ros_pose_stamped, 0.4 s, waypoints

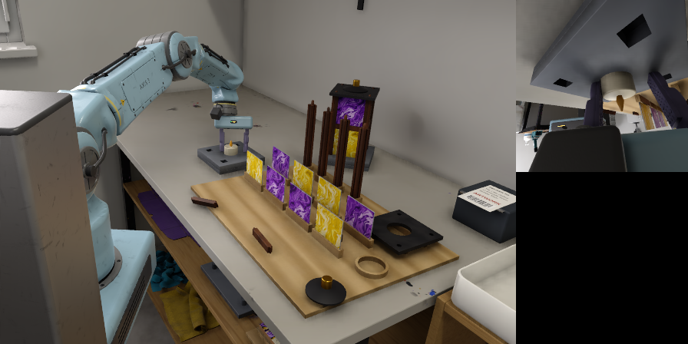R 668 -185 41, -40 -2 -92, 6 -100 0, 54. Base. Camera -494 -298 504, 91 1 -42, 3 -100 3
pose: {position: {x: 0.6679, y: -0.1849, z: 0.0405}, orientation: {x: 0.979, y: 0.028, z: -0.204, w: 0.006}}
gripper: {position: 0.0535}
base: {forward: 0.0000, left: 0.0000, turn_left: 0.000}

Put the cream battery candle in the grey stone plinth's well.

pose: {position: {x: 0.6689, y: -0.1829, z: 0.0729}, orientation: {x: 0.979, y: 0.028, z: -0.204, w: 0.006}}
gripper: {position: 0.0305}
base: {forward: -0.0001, left: 0.0000, turn_left: 0.000}
